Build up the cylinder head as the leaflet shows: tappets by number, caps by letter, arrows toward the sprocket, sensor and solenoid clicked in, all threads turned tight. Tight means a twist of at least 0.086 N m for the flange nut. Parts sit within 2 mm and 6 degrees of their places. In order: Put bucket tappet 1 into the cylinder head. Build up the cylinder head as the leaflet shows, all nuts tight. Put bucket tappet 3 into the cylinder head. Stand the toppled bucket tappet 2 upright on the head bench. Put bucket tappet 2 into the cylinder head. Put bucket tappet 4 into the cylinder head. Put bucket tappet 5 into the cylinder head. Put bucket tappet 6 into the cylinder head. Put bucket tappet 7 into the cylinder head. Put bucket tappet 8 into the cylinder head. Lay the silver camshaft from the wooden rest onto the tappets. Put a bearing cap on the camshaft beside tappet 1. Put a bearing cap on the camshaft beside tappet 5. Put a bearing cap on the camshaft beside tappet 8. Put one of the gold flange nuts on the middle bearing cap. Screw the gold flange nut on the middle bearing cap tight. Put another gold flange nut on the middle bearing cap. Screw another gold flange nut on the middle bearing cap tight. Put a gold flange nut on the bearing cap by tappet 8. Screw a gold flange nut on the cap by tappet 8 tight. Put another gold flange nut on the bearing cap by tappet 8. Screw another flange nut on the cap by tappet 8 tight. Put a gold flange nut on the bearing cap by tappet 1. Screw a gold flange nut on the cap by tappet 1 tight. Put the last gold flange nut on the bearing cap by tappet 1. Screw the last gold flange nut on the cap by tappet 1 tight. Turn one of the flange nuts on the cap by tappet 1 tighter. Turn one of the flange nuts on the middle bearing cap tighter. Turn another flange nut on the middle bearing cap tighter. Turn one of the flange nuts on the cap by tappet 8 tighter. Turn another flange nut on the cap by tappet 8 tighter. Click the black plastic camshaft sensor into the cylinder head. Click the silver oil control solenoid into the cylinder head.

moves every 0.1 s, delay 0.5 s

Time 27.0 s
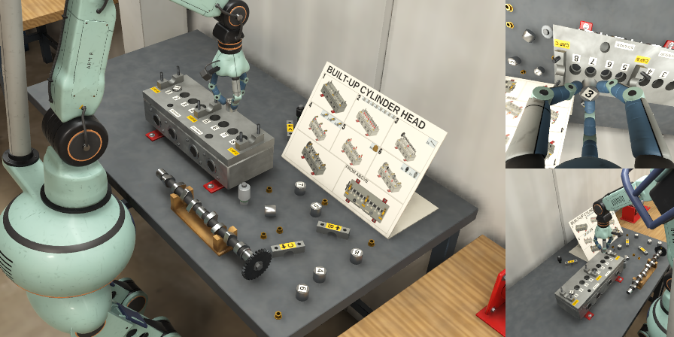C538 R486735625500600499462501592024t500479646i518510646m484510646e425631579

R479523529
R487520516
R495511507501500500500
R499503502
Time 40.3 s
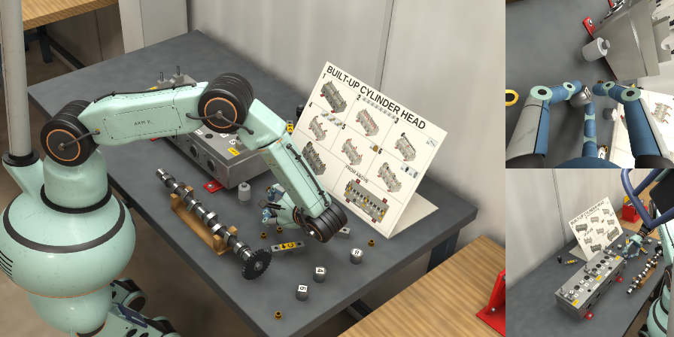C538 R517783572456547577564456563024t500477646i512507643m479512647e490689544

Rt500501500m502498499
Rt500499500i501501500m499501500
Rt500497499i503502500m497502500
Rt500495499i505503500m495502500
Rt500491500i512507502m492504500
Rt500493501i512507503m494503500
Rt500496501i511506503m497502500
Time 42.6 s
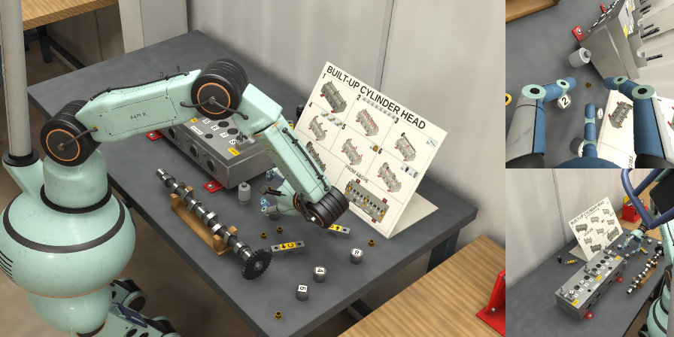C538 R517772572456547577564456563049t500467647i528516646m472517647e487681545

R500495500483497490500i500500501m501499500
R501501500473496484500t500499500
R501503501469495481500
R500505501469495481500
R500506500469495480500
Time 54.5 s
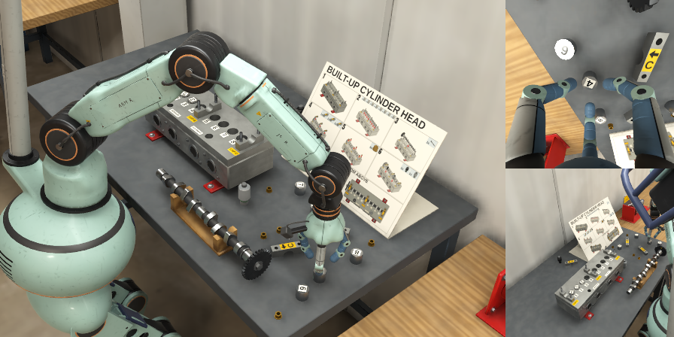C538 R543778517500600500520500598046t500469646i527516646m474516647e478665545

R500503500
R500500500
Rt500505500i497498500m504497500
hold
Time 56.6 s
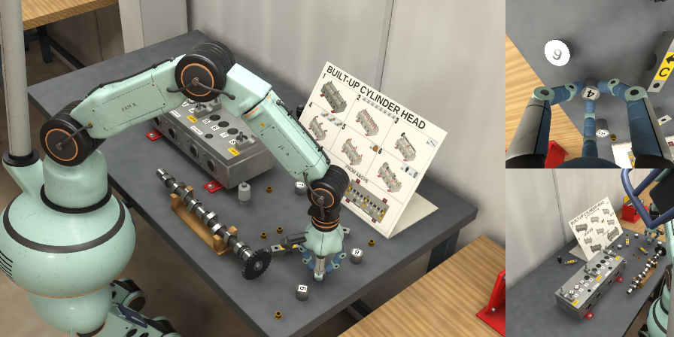C538 R544786517500600500520500598025t500480646i519511646m484510646e480669544

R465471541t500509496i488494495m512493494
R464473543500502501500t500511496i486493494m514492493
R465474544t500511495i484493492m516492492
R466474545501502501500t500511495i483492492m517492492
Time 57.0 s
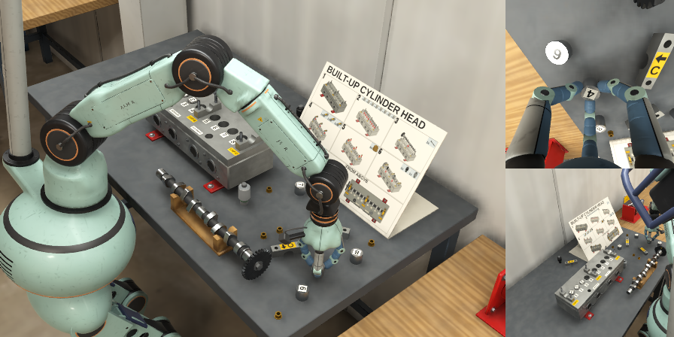C538 R541780520500600500520500598025t500480646i519511646m484510646e476662547

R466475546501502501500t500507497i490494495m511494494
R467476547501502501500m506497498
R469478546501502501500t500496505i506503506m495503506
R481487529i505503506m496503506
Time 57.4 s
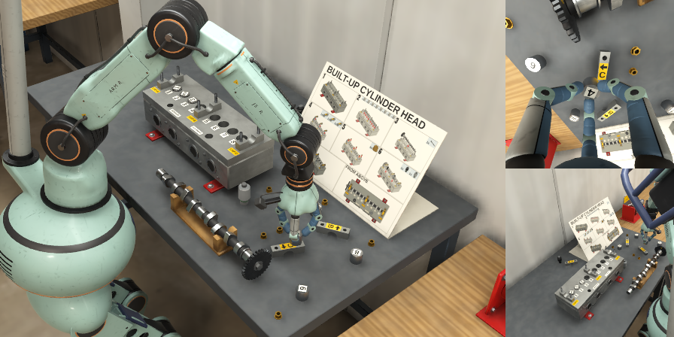C538 R526768538501600499522501597021t500483645i519510646m484508646e461646559

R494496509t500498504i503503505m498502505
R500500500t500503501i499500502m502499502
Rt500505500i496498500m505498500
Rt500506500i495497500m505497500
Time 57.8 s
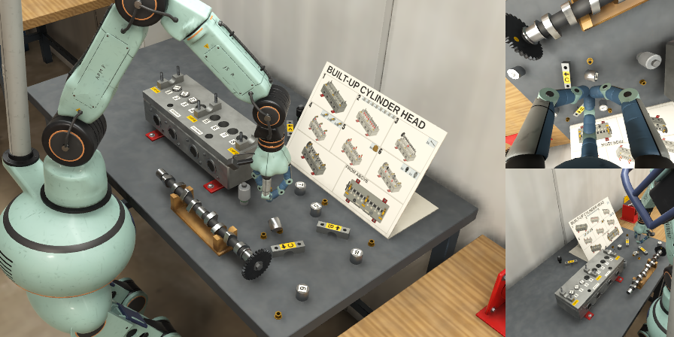C538 R511757558501600500525500597000t500491642i507504641m495502641e444636568

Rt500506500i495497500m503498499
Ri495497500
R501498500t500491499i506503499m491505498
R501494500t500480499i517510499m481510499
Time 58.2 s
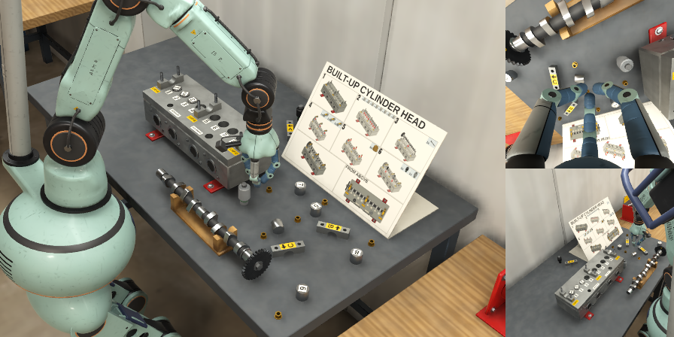C538 R508755562500600500526500597006t500489647i511507647m492504647e442635569

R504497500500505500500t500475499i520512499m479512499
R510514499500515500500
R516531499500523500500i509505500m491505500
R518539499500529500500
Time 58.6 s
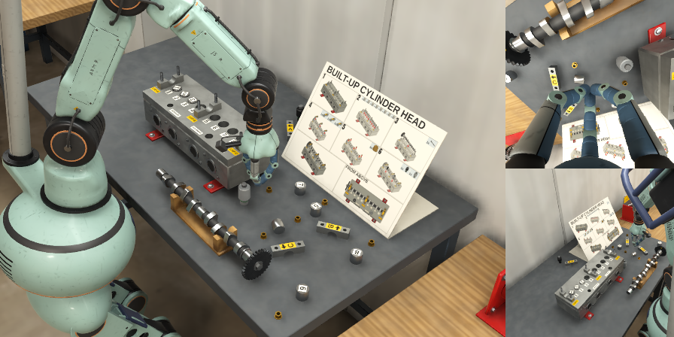C538 R508754562500600500526500597001t500492648i508505648m493505648e442635569

R517540499500530500500
R513536499500524499500
R511531499500517499500
R507522499500508499500
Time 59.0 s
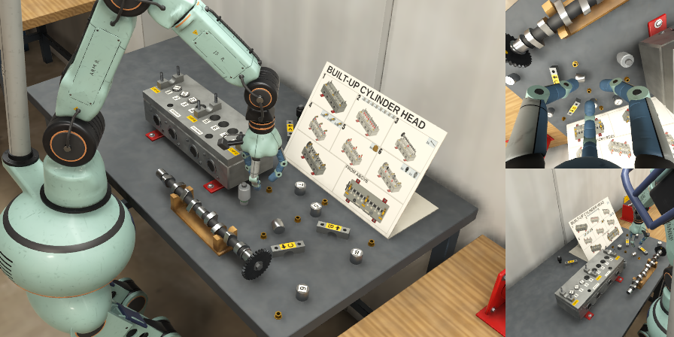C538 R511758562500600500540500592045t500468647i526515647m474515647e448638568

R504514500
R501506500
R500501500500500500500
hold
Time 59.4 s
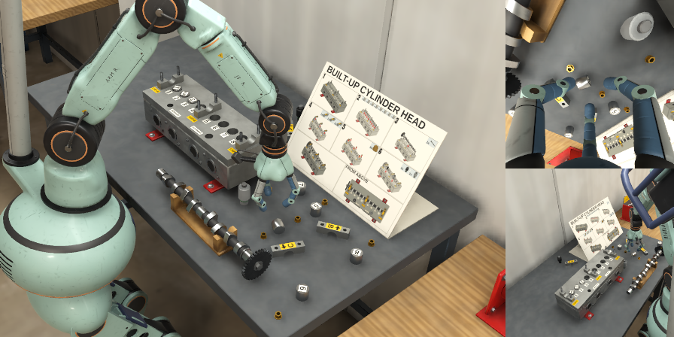C538 R518775562500600500572501569049t500467647i528516647m472516647e462647568

hold
R501510500
R502520500
R502521500
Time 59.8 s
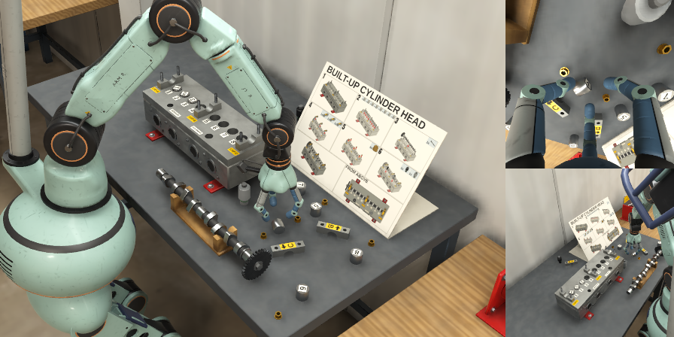C538 R519780562500600500575500566049t500467647i528516647m472516647e465649568

R501516500
R499508500
R500502500
hold
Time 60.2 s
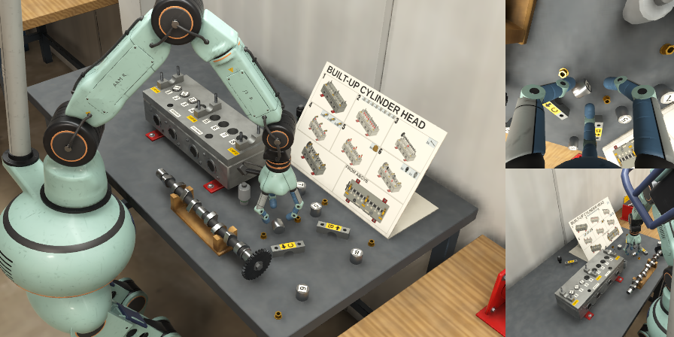C538 R520784562500600500575500566049t500467647i528516647m472516647e467652568

Rt500506500i495497500m505497500
Rt500513500i489494500m511494500
Rt500507500i495497500m505497500
Rt500505498i494497498m506496498
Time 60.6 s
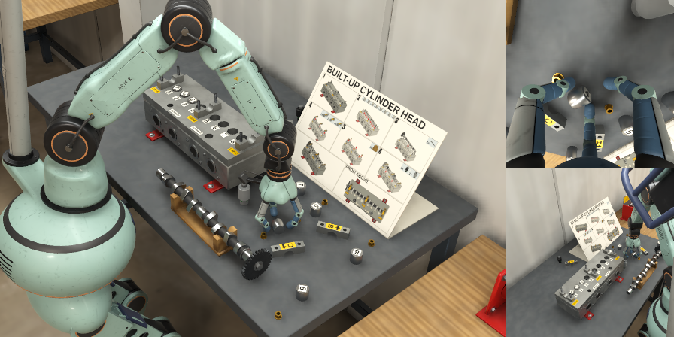C538 R520788562500600500575500566049t500467647i528516647m472516647e470654568

Rt500506497i492495496m509494496
hold
hold
Rm505494497
Rt500506498
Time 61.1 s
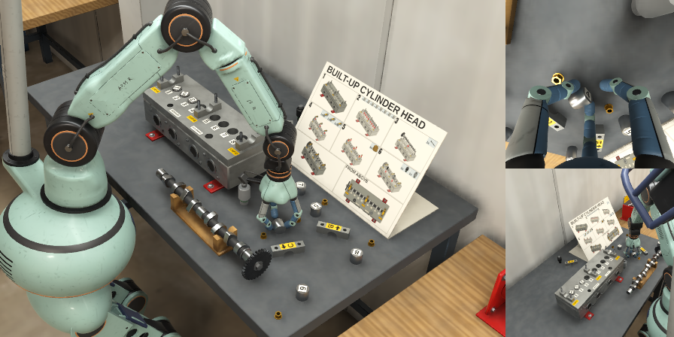C538 R520788562500600500575500566034t500475647i521512647m478513647e470654568

Rm504493497
hold
R500499500
R500492500
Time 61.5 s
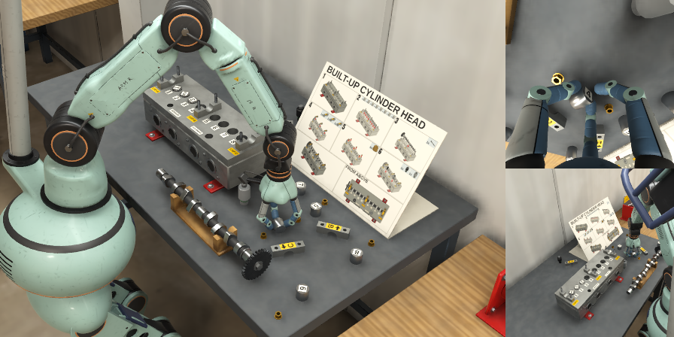C538 R520788562500600500575500566025t500476646i514508643m482513646e470654568

R499486500501500500500m504492497
R498484501504500501500
R496486502508500502500
R496491502515500503500
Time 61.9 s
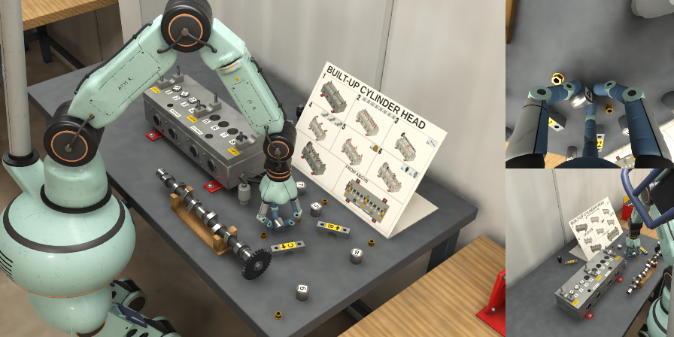C538 R520788562500600500575500566025t500477646i514508643m481513646e470654568

R495495502520500504500
R496498501523500504500
R497499501524500504500
R497500501524500504500
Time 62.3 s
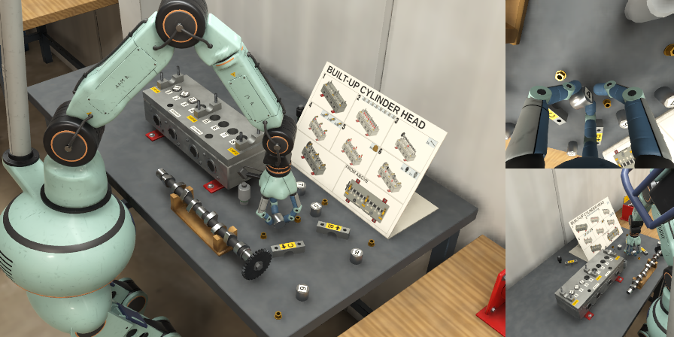C538 R519783562499600504575498566025t500477646i513507643m480513646e466651566

R496500502523500504500
R496500502523500504500
R496501501524500504500
R496502501524500505500m505492497
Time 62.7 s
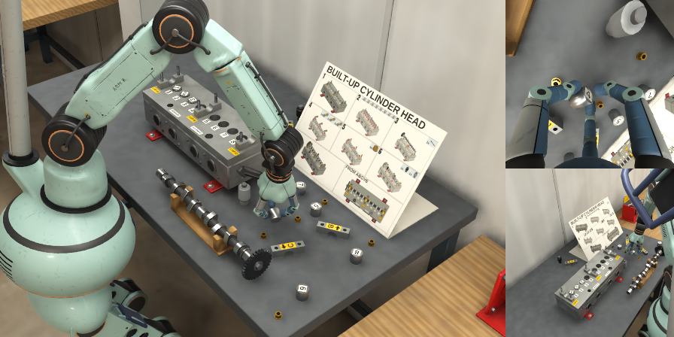C538 R517780564493594533576483563025t500477646i513507643m480513646e470654557

R495502503523500505500
R494504504520500504500
R494506504516500502500
R497504503509500501500
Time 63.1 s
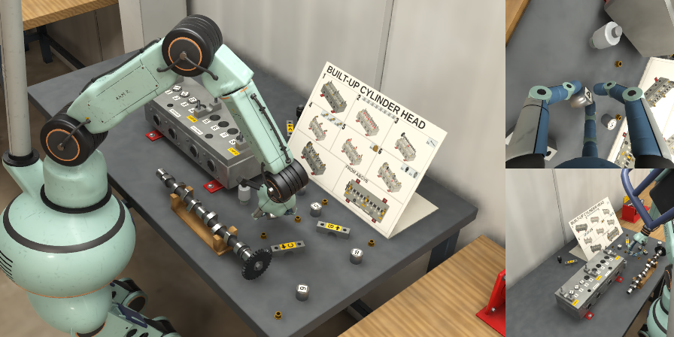C538 R515780566487573567578466552025t500477646i513507643m480512646e477663546

hold
R499500500501500500500
hold
hold
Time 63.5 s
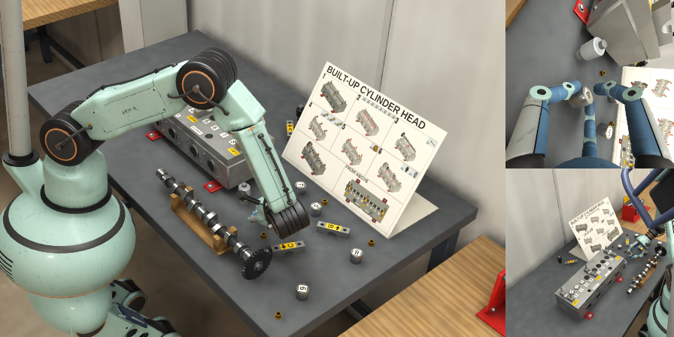C538 R513780568484552584580458542026t500477646i513507643m480512646e483676539

R501504500
R500508500
R500508500
R500506500
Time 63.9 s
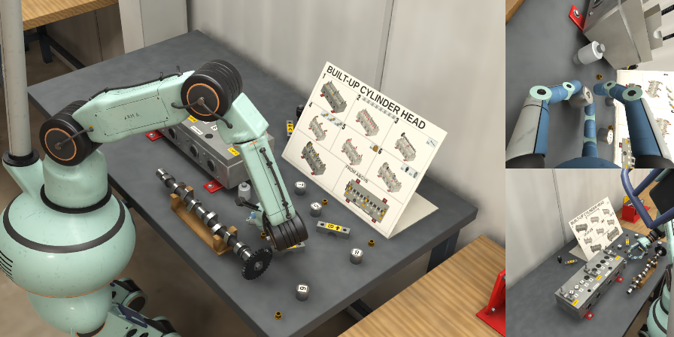C538 R512781568483547587580456539026t500477646i513507643m480512646e484677538

hold
hold
Rm504492498
R500500500
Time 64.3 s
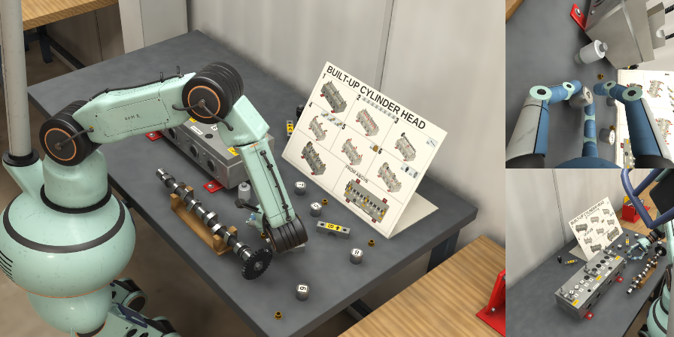C538 R512783568483547587580456539026t500477646i513507643m480512646e485679537

Rt500504498m504494498
Rt500501500m502498499
Rt500499500i501501500m500501499
Rt500497500i503502500m498502499
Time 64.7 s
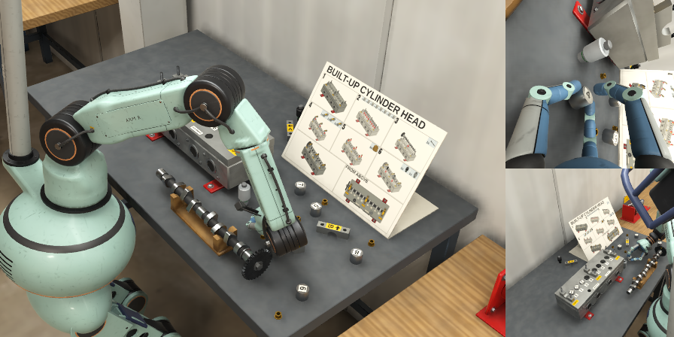C538 R512784568483547587580456539026t500477646i513507643m480512646e485680537

Rt500495500i505503501m496503500
Rt500492500i511506502m493504500
Ri511506503m495503501
Rt500496500i509506502
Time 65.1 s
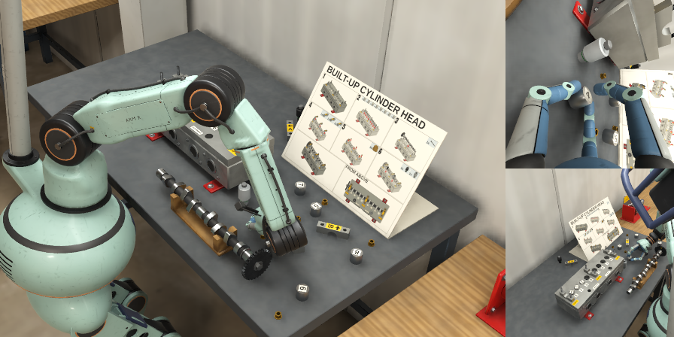C538 R512784568483547587580456539027t500476646i513507643m478512647e485680537

R500499500t500499500i506504502
R500493500
R500486500
R500482500
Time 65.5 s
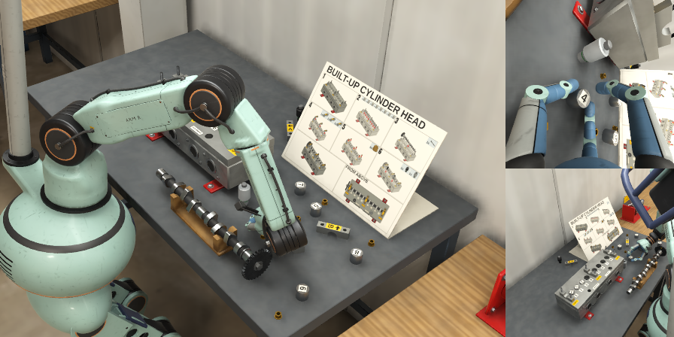C538 R512784568483547587580456539040t500469646i520511644m474515646e485680537

R500481500
R500483500
R500485500
R499492500
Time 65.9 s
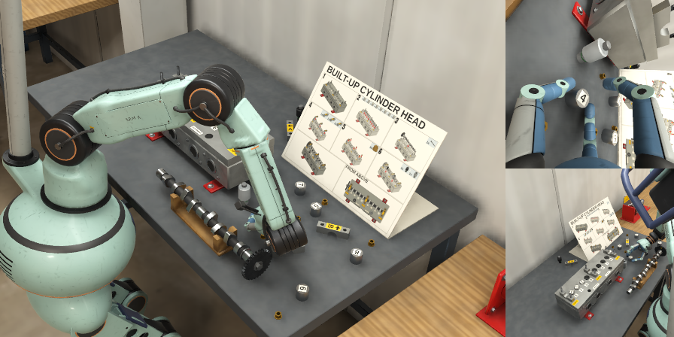C538 R512782568483547587580456539049t500467646i527516646m472516647e484677538

R500497500
hold
hold
R500495500497500500500m501500500
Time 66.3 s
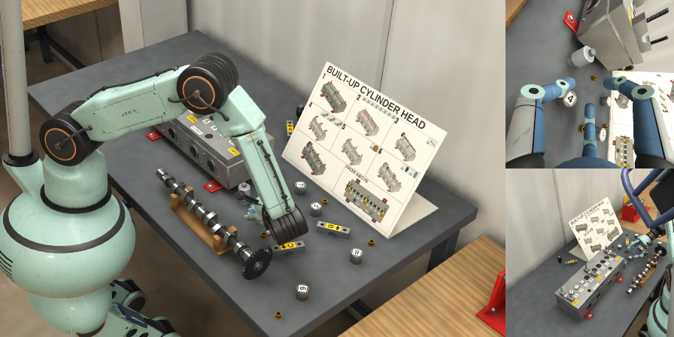C538 R512774568484547587580456539049t500467646i528516647m472516647e481672539

R500490500493499499500t500503499i495497498m505497498
R500494500482498496500t500502500i499499500m501499500
R500501501470496494500t500503500i496498499m504498499
R500503502464496492500t500499501i502501501m499501501
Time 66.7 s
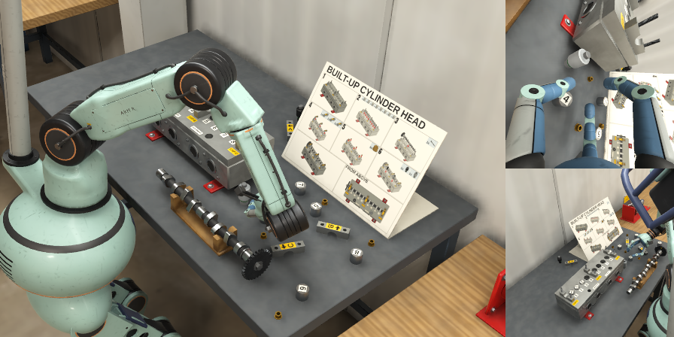C538 R512773568483547587580456539049t500467646i528516647m472516647e481671539

R500504502463496491500t500500501i501501501
R500505501463496491500
R500506501464496491500
R500508502469496491500
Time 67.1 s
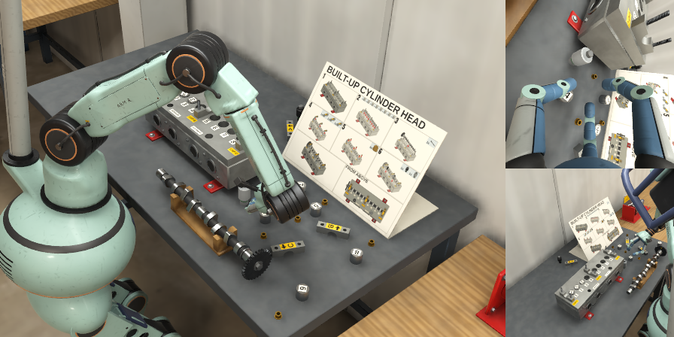C538 R512772568484569570577464553044t500469646i526515646m474515646e474660547

R501510502475497492500
R501507501486499496500
hold
R499500500499500500500
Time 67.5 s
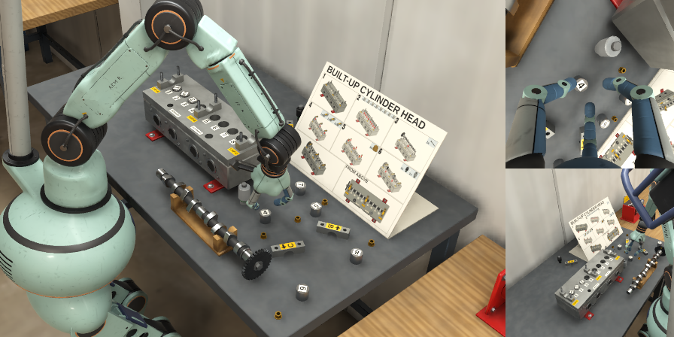C538 R512775567494598518568491572045t500469647i527516647m474516647e462647563

R499500500
R500502500
R500510500
R499518499
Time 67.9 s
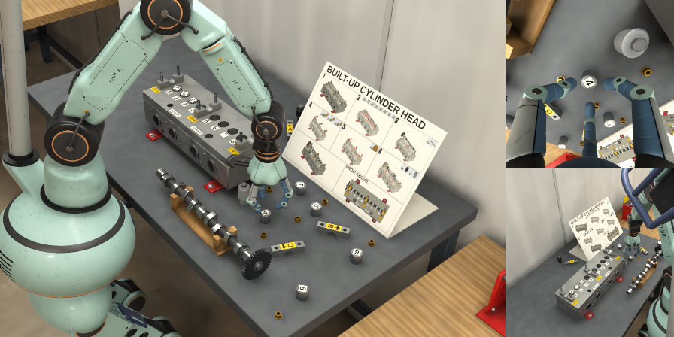C538 R513778567500600500567500574045t500469647i527516647m474516647e460646570

R499518499
R500515500
R500508500
hold
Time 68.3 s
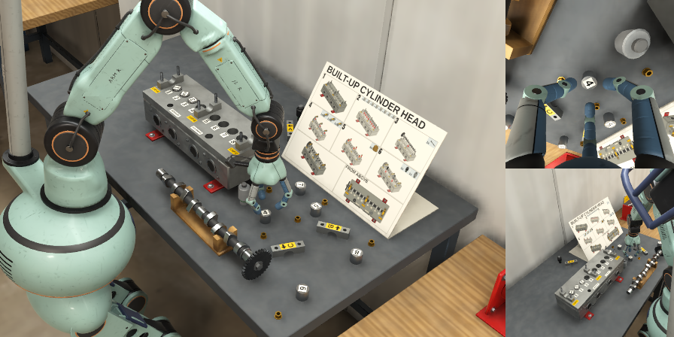C538 R513779567500600500567500574045t500469647i527516647m474516647e461647570

hold
Rt500506500i495497500m504497500
hold
Rt500506500i495497500m505497500
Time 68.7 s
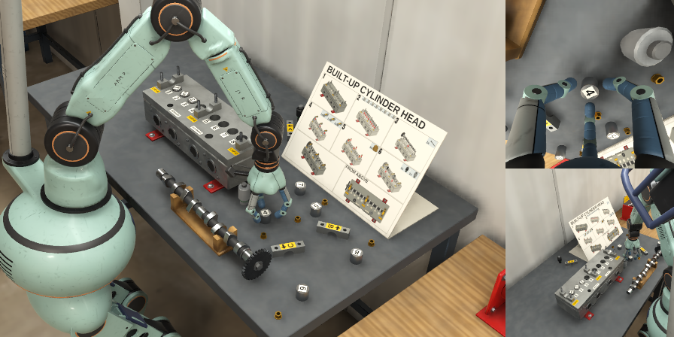C538 R513786566500600500567500574045t500469647i527516647m474516647e465650570

Rt500506500i495497500m505497500
Rt500506500i495497500m505497500
Rt500506500i495497500m505497500
Ri495497500m505497500
Rt500502499i498498499m502499499
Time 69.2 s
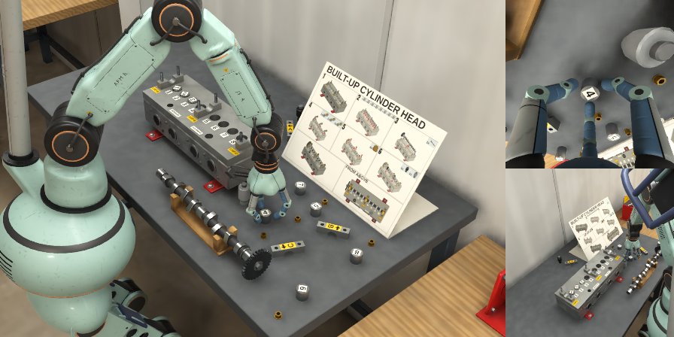C538 R513786566500600500567500574037t500474647i523514647m477513647e465650570

Rt500507497i492495496m507496497
Rt500512494i486491492m513492493
Rt500515493i482489490m517490491
hold
